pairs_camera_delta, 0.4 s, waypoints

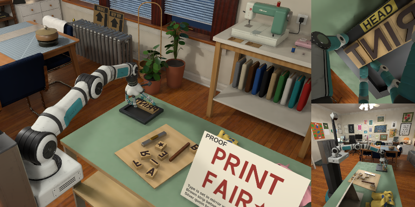R -118 -7 1831, 9 74 67, -62 57 -54, 50, tips 0 -55 147, 111 -36 129, 13 20 148, -10 17 145, -111 -36 129. Base. Camera 1044, 1 -83 -56

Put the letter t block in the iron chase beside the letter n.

position x=-2 y=-9 z=-4 grip=+9 thumb thumb_x=+0 thumb_y=-1 thumb_z=+0 index index_x=+0 index_y=+0 index_z=+0 middle middle_x=+0 middle_y=+0 middle_z=+0 ring ring_x=-10 ring_y=+11 ring_z=+5 little little_x=+0 little_y=+0 little_z=+0 | base forward=+0 left=+0 turn_left=+0.0
